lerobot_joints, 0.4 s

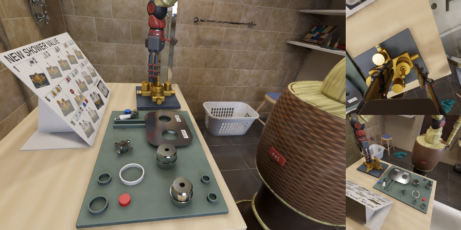R joints 47 38 27 67 0 48 -20, 512 -505 99, 0 1 -100, -44 -90 -1, 56. Torso joints 258. Camera 631 310 372, -23 -83 -51, -97 22 8
{"j1.pos": 46.5, "j2.pos": 37.8, "j3.pos": 26.7, "j4.pos": 67.1, "j5.pos": 0.3, "j6.pos": 48.4, "j7.pos": -20.4, "grip.pos": 42, "t1.pos": 257.6}

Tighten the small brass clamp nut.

{"j1.pos": 46.4, "j2.pos": 37.6, "j3.pos": 26.8, "j4.pos": 67.3, "j5.pos": -0.1, "j6.pos": 48.0, "j7.pos": -20.0, "grip.pos": 12, "t1.pos": 257.6}
